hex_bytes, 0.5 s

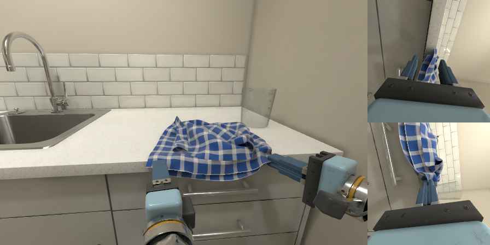R 213 192 325, -45 7 89, -3 -100 6, 3. L -50 211 287, -20 0 98, 0 -100 0, 53. Camera 1104, 0 29 96, 100 0 0

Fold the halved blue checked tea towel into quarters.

800800800800800800FFA7FD86192D7F17648016FD
